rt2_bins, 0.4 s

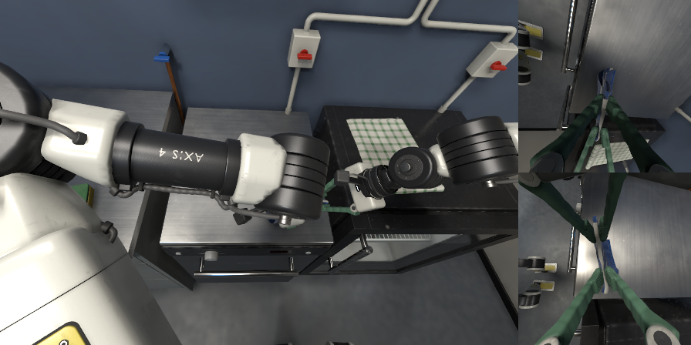R 518 56 960, 14 46 -88, 95 18 25, 3. L 500 143 960, 29 -15 -94, 95 18 26, 3. Camera 258 252 1498, 54 -7 -84, -2 -100 7

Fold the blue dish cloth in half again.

0 107 131 147 123 157 114 255 112 131 147 122 158 113 255
